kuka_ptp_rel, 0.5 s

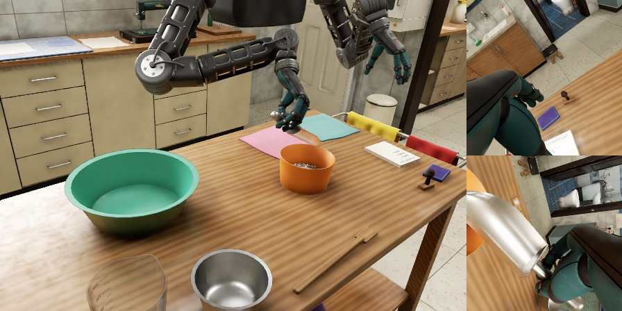R joints 8 45 -43 138 -10 -106 25, 379 -263 215, 1 -62 -78, 99 14 -9, 0, tips 15 44 123, 22 60 123, 6 33 82, -12 59 123. L joints 10 31 -26 144 13 -105 41, 397 166 287, 0 0 -100, -100 0 0, 96, tips 15 12 123, 21 -106 124, 4 -106 125, -13 -107 122. Torso joints 476. Camera 997 -955 602, -67 58 -47, 63 77 5

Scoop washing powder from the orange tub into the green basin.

R: PTP_REL {A1 -0.53, A2 -14.37, A3 -5.83, A4 -7.45, A5 -28.17, A6 -7.72, A7 -22.40}
L: PTP_REL {A1 -0.01, A2 -0.02, A3 -0.06, A4 -0.04, A5 -0.07, A6 0.07, A7 0.02}
